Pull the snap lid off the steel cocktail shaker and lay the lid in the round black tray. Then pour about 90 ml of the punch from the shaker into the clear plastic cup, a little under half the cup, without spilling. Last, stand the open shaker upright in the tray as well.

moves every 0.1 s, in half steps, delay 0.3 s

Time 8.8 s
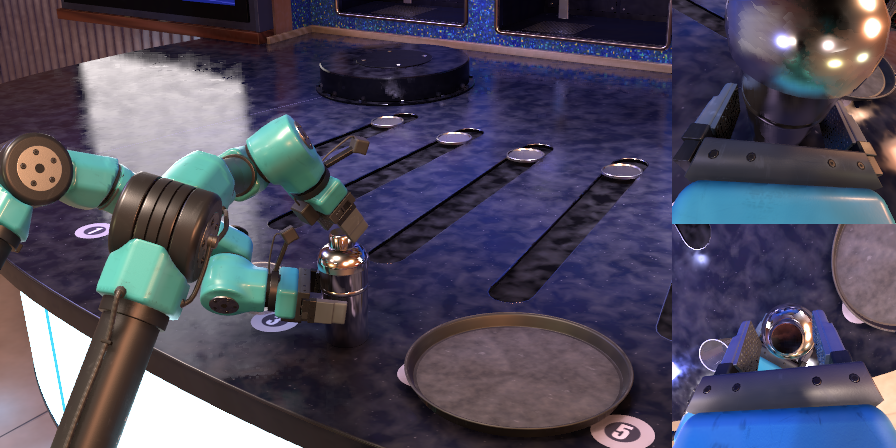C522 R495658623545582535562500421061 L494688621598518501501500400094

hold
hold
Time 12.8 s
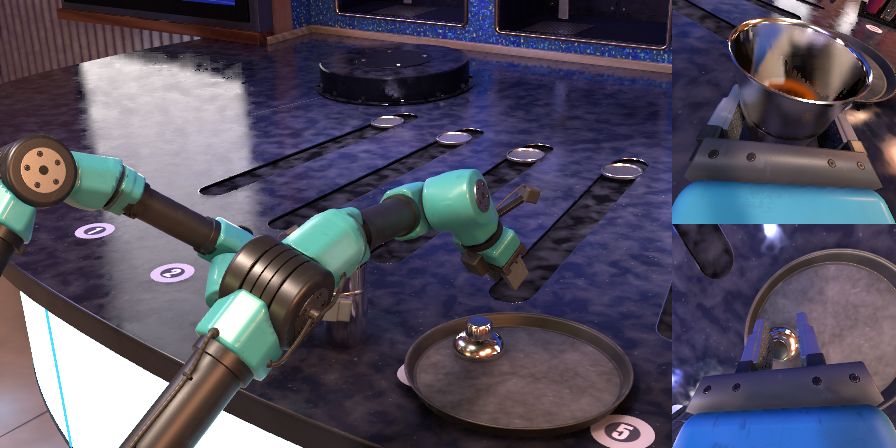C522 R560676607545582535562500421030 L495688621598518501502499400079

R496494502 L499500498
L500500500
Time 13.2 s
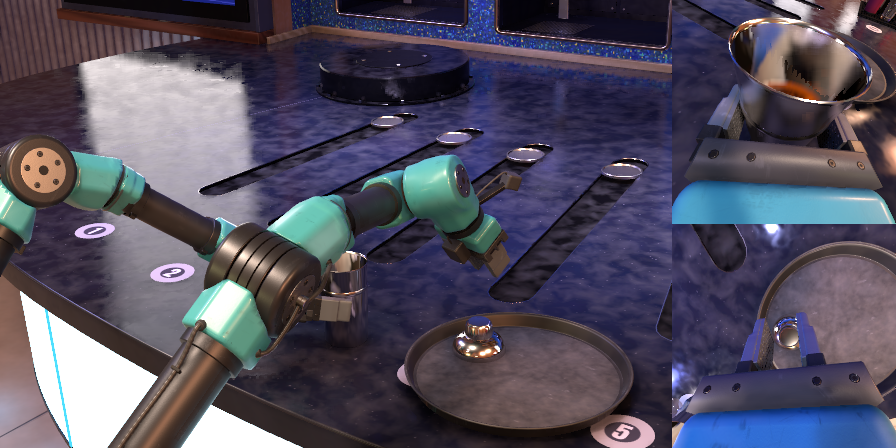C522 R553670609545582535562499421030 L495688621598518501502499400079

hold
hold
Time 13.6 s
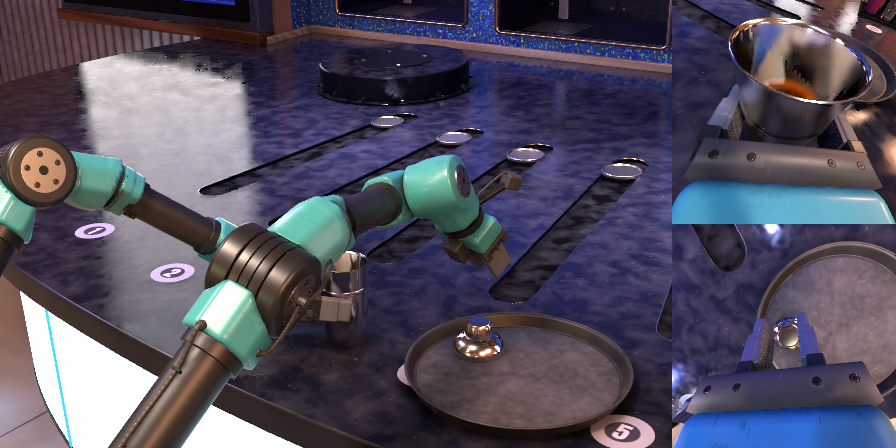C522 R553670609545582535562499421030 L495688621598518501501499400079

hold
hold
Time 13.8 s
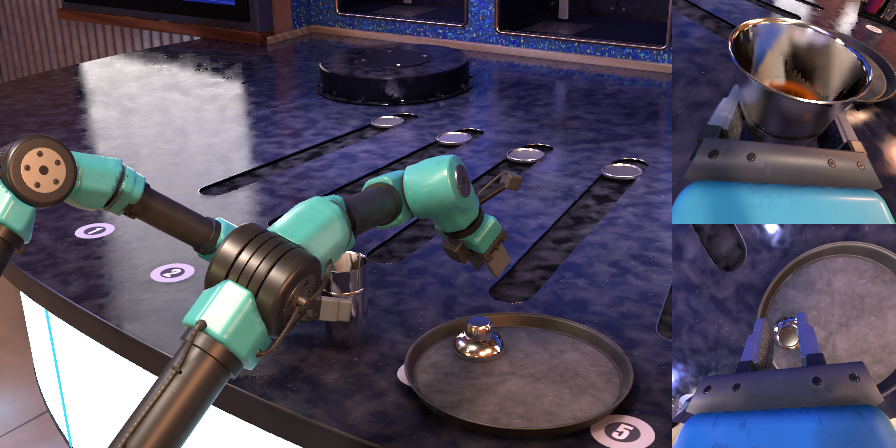C522 R553670609545582535562499421030 L495688621598518501501499400079

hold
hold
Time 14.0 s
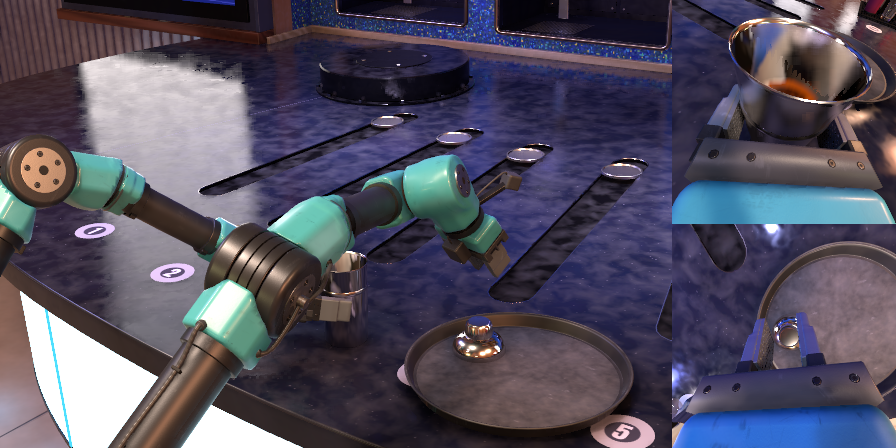C522 R553670609545582535562499421030 L495688621598518501501499400079

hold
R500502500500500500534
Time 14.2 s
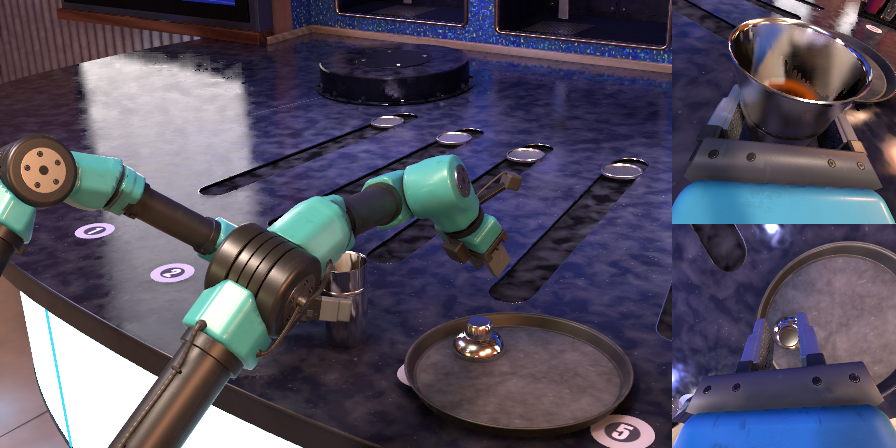C522 R553670609545582535562499421030 L495688621598518501501499400079

R498508501
R496518500
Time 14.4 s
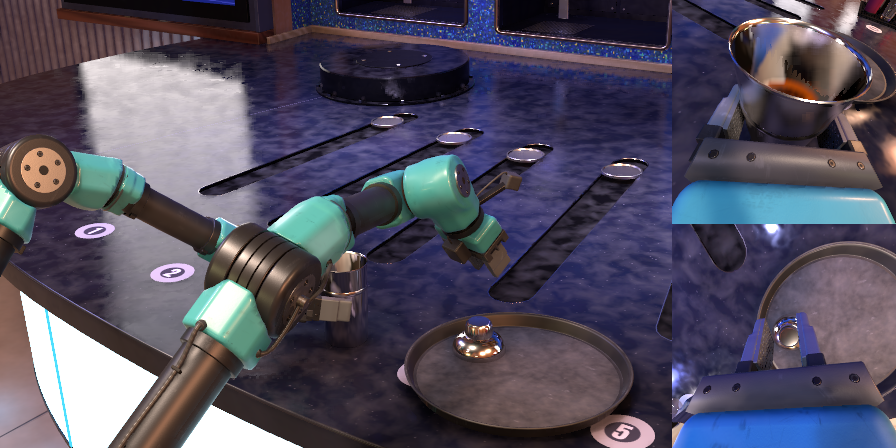C522 R553670609545582535562499421030 L495688621598518501501499400079

R493532499
R493546499
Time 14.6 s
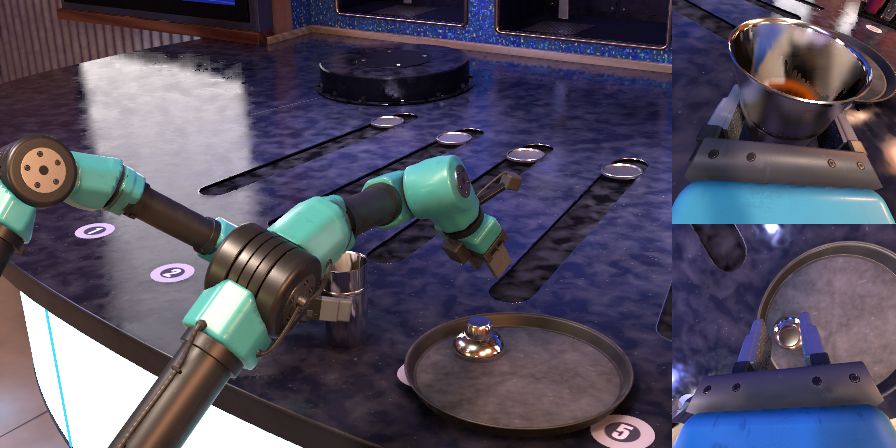C522 R553671609545582535562499421040 L495688621598518501501499400079

R492562502
R492570502
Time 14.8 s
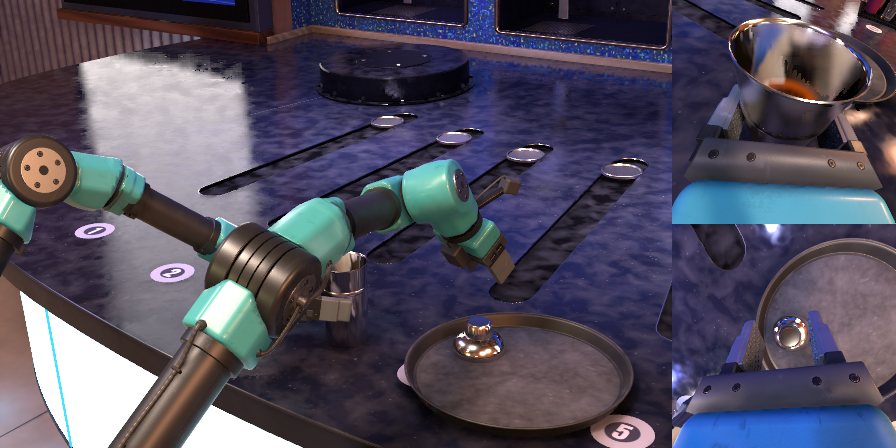C522 R552673609545582535562499421058 L495688621598518501501499400079

R493566499
R496554497
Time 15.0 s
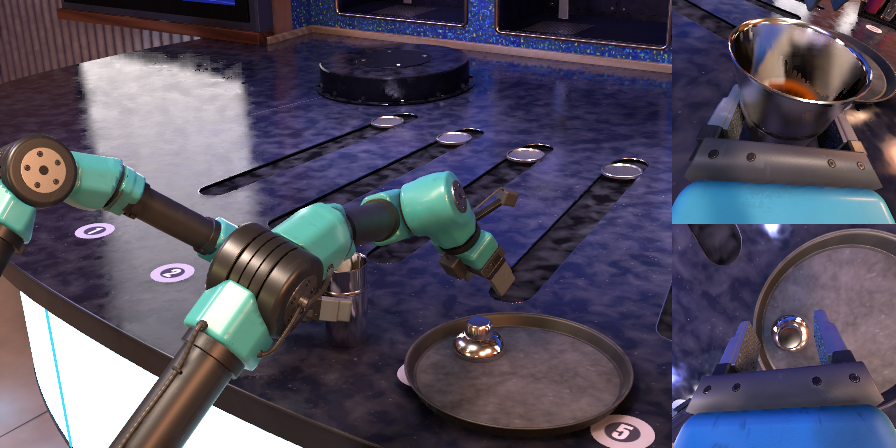C522 R552679609545582535562499421064 L495688621598518501501500400079

R500540500
R501530502
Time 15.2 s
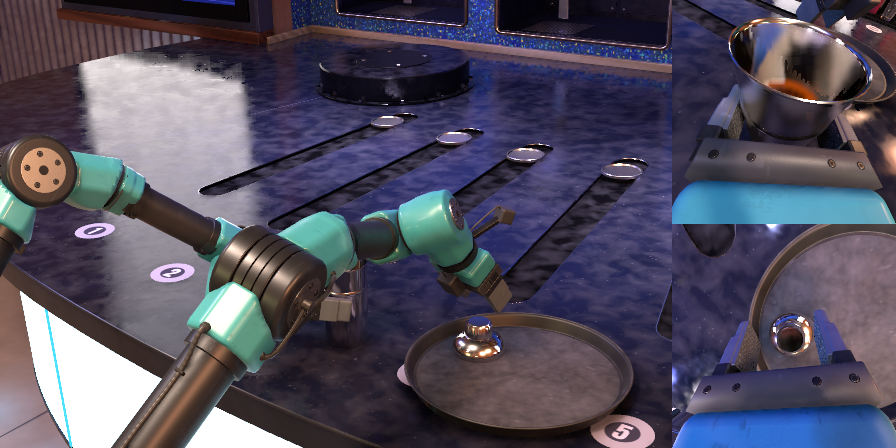C522 R551686609545582535562499421064 L495688621598518501501499400079

R500522500
R500514500
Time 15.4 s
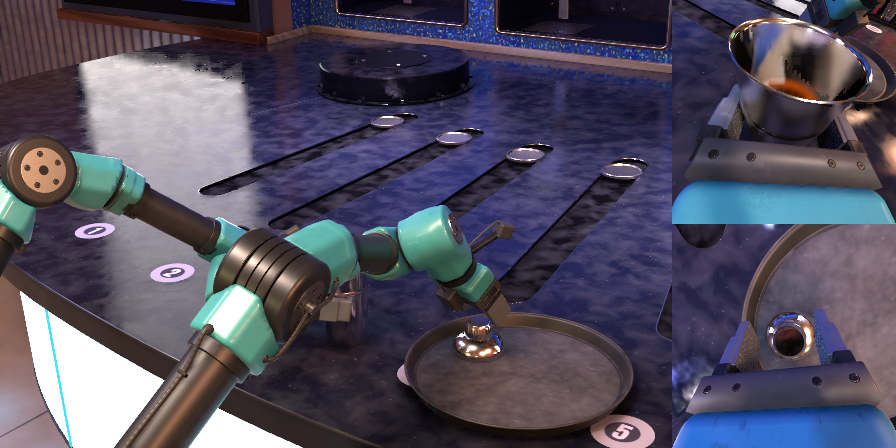C522 R550692609545582535562499421064 L495688621598518501501500400079

R500506500
hold
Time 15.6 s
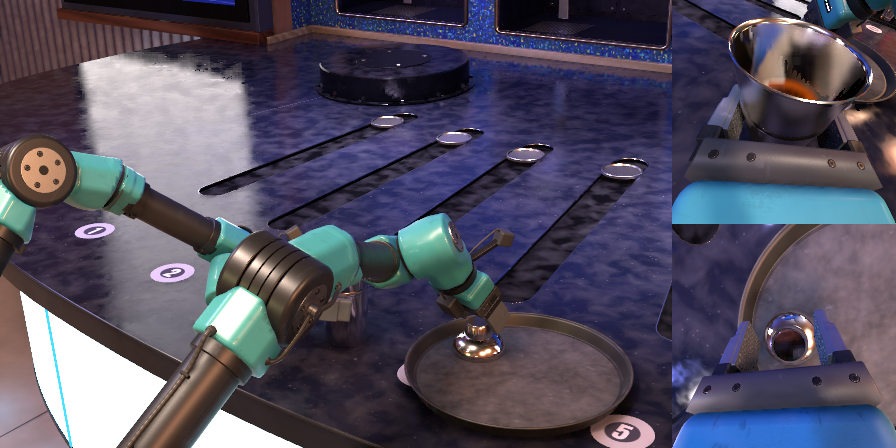C522 R550695609545582535562499421064 L495688621598518501501499400079

hold
R500500500500500500466
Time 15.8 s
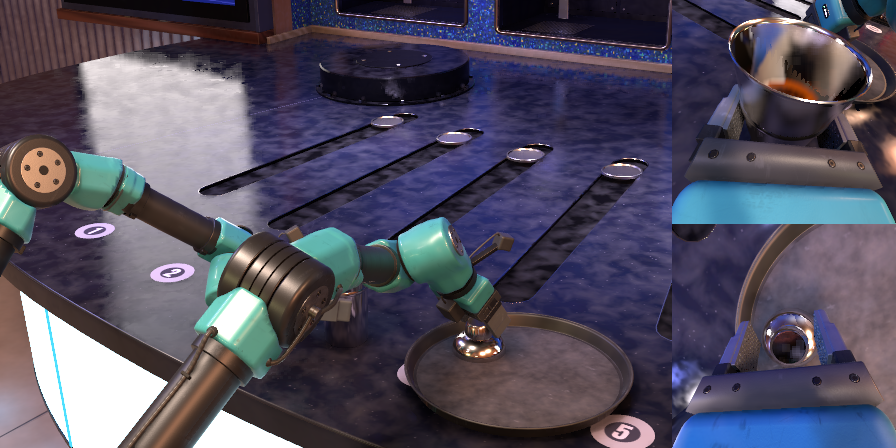C522 R550696609545582535562499422064 L495688621598518501501499400079

hold
hold
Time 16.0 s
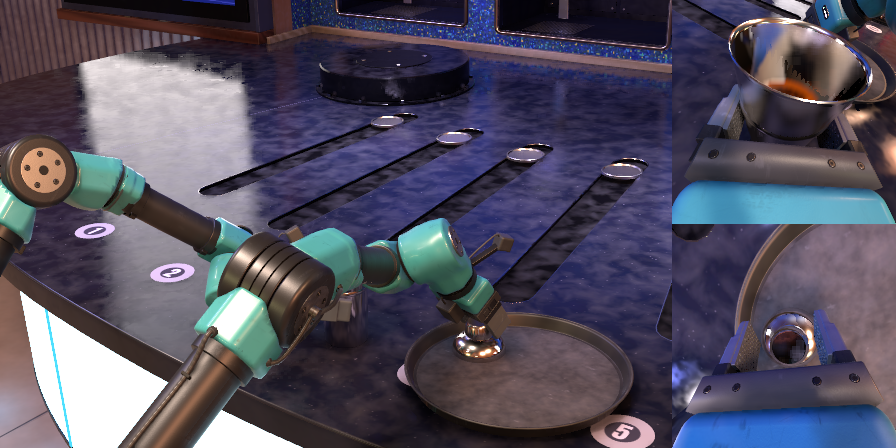C522 R550696609545582535562499422064 L495688621598518501501499400079

hold
hold
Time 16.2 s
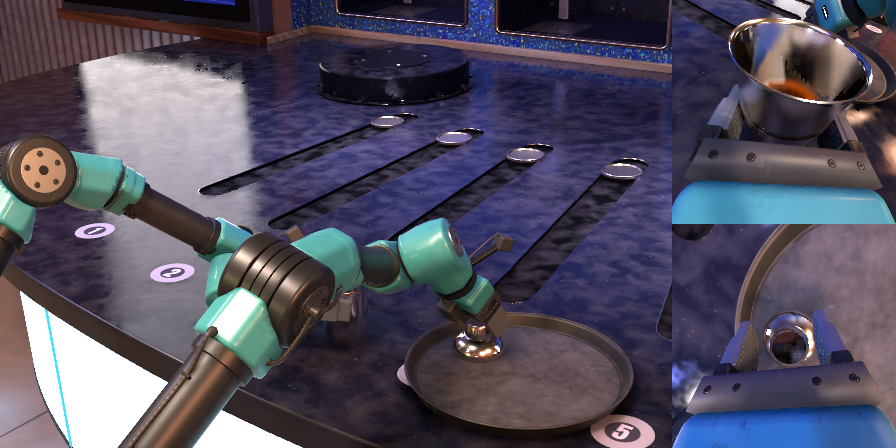C522 R550696609545582535562499422058 L495688621598518501501499400079

hold
hold
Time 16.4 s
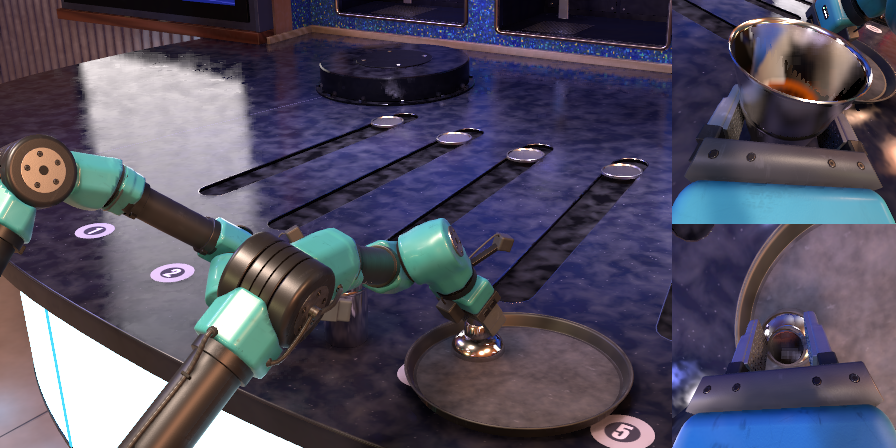C522 R550696609545582535562499422043 L495688621598518501501499400079

hold
R502492499
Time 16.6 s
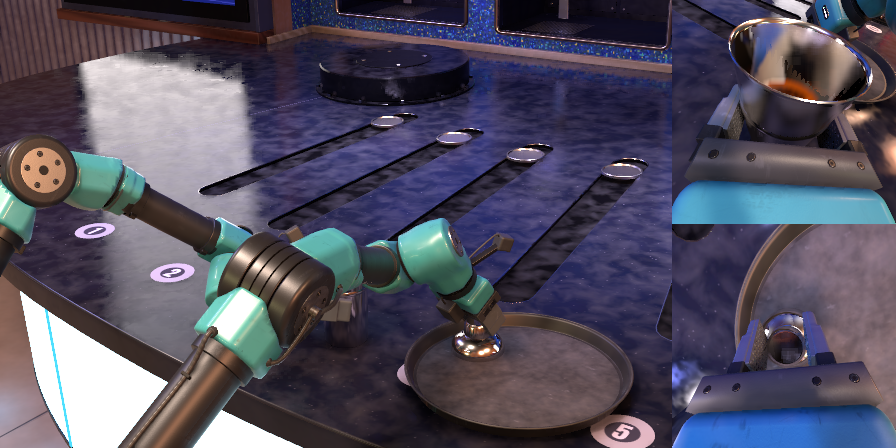C522 R550696609545582535562499422042 L495688621598518501501499400079

R504484498
R514474497
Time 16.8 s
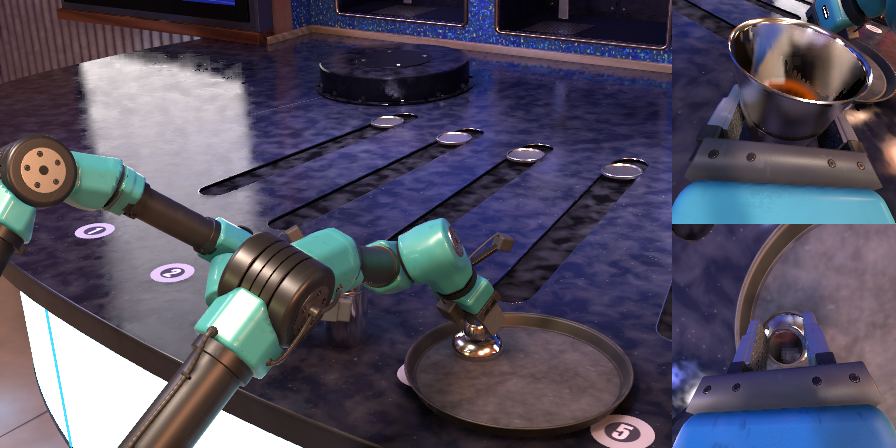C522 R550696609545582535562499422042 L495688621598518501501499400079

R529470495
R551478490
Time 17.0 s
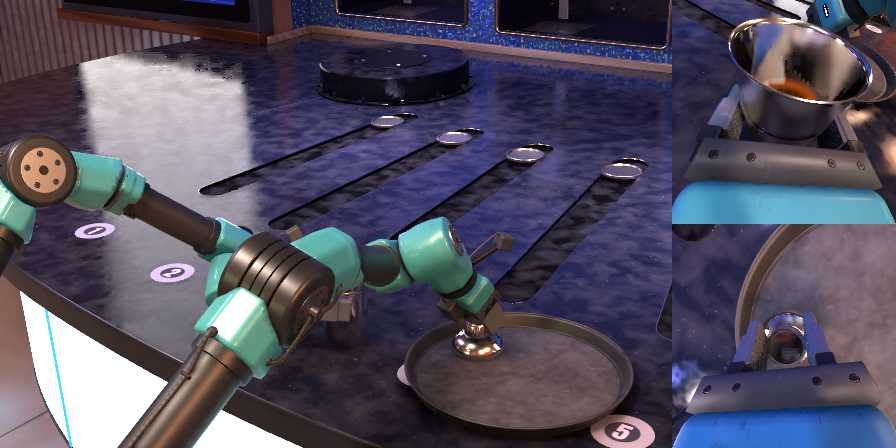C522 R551695609545582535562499421042 L495688621598518501501500400079

R567490486
R568504483
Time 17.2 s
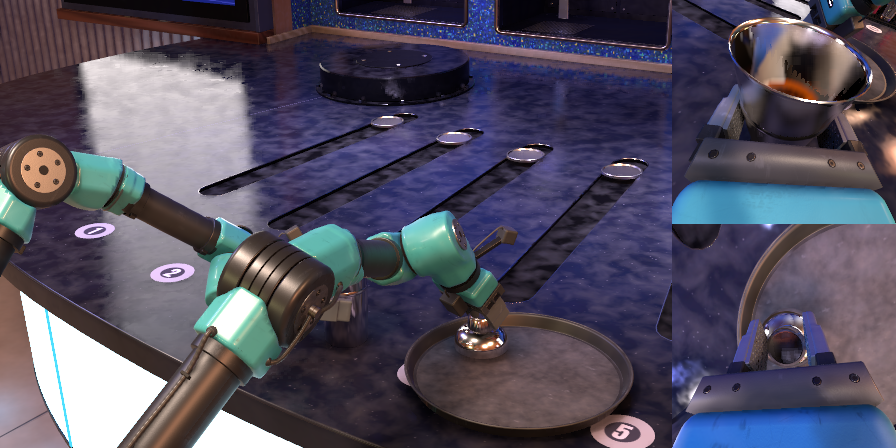C522 R553692608545582535562499422042 L495688621598518501501500400079

R558512484
R539522488
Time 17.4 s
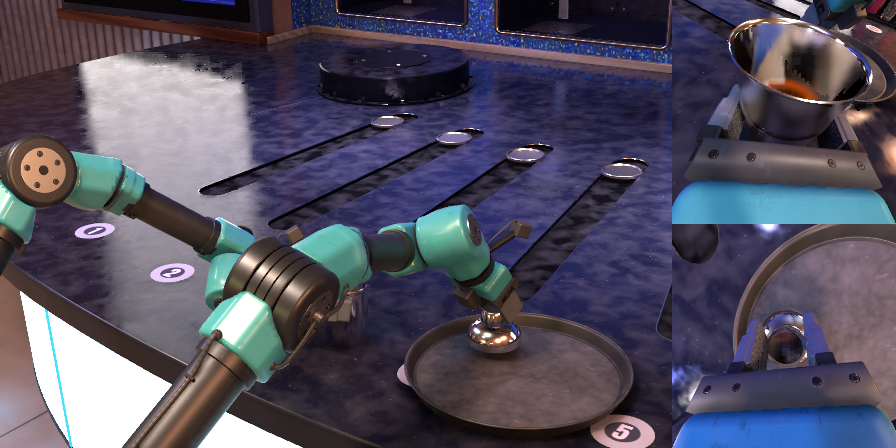C522 R559690607545582535562499422042 L495688621598518501502500400079

R521526493
R510522497
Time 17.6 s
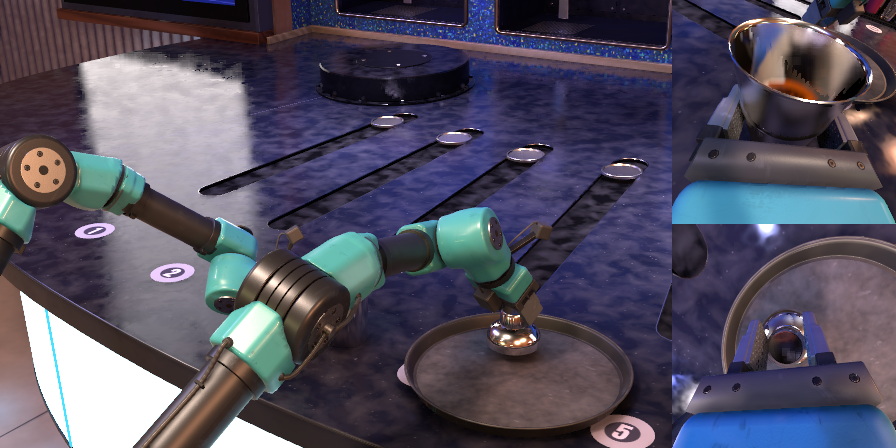C522 R566691605545582535562500422042 L495688621598518501501499400079

R504516500
R498508501
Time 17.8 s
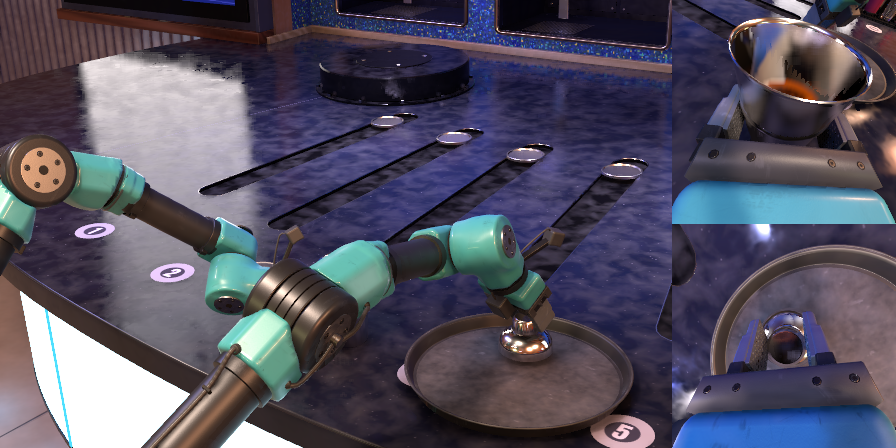C522 R570693604545582535562499422042 L495688621598518501501499400079

hold
hold
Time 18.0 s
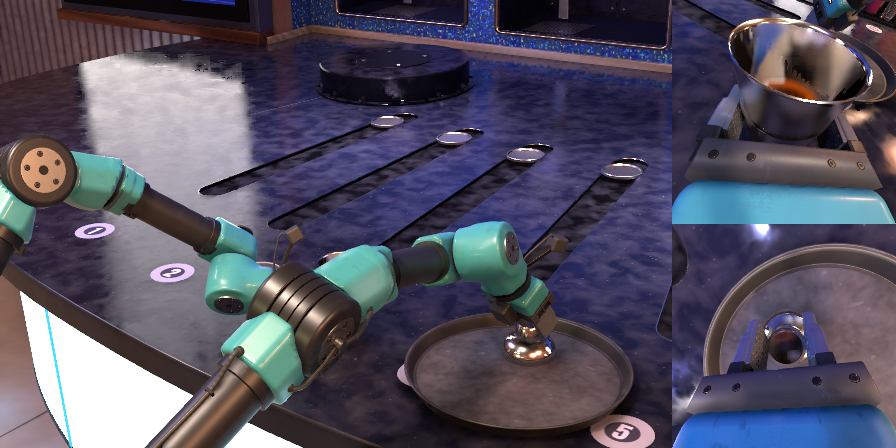C522 R571696604545582535562499421042 L495688621598518501501499400079

hold
R500502500500500500526
